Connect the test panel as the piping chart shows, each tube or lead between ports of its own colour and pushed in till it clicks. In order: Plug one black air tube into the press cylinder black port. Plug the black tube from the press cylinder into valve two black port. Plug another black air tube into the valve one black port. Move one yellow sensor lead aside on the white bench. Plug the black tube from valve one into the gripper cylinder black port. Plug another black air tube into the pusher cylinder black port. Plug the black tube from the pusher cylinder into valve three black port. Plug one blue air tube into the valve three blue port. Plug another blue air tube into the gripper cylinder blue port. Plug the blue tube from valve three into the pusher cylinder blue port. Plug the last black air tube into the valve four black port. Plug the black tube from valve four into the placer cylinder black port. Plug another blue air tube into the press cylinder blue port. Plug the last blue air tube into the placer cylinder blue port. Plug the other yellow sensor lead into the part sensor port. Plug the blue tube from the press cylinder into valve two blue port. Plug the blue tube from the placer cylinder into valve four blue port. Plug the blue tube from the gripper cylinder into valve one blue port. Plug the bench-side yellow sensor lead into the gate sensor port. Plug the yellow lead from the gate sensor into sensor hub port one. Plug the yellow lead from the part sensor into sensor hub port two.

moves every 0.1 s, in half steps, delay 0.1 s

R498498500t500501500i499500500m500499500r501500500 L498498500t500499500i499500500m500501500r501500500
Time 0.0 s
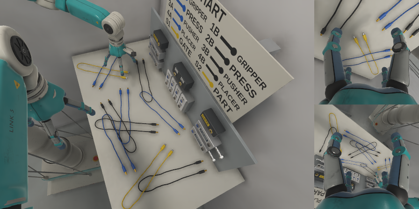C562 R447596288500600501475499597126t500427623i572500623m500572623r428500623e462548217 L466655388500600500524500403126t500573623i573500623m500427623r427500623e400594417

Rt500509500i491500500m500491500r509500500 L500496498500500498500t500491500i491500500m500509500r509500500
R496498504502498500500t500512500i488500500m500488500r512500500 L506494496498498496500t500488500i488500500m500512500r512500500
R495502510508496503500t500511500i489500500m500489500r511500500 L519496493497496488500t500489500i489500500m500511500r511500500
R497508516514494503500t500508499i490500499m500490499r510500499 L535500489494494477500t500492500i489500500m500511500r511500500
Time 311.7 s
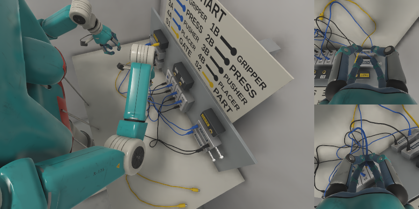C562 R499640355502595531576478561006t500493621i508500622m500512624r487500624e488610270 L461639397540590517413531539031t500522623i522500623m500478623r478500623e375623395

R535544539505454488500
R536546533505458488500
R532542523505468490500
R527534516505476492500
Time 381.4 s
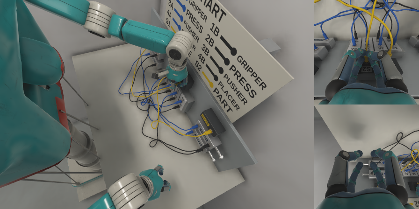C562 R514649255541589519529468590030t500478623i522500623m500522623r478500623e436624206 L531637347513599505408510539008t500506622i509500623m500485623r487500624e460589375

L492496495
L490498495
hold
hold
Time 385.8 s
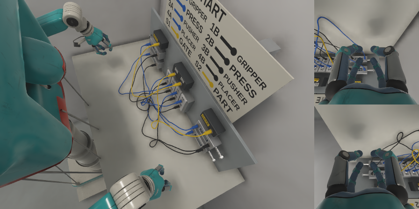C562 R515649255540590519529468590030t500478623i522500623m500522623r478500623e436623206 L448649405541590517414532540031t500522623i522500623m500478623r478500623e358621386

hold
hold
hold
hold
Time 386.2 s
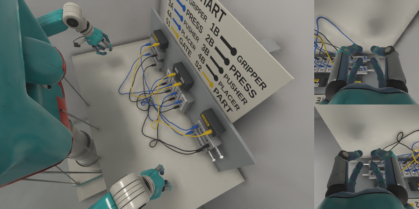C562 R515649255540590519530468590030t500478623i522500623m500522623r478500623e436623206 L448649405540590517414531540031t500522623i522500623m500478623r478500623e358621386

hold
hold
hold
hold
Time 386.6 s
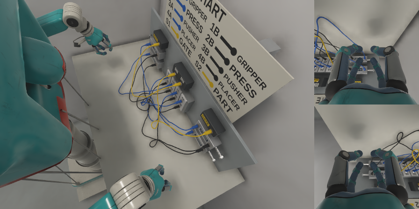C562 R515649255540590519529468590030t500478623i522500623m500522623r478500623e436623206 L448649405541590517414531540031t500522623i522500623m500478623r478500623e358621386

hold
hold
hold
hold
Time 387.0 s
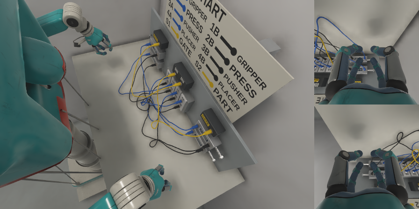C562 R515649255540590519529468590030t500478623i522500623m500522623r478500623e436623206 L448649405541590517414531540031t500522623i522500623m500478623r478500623e358621386

done
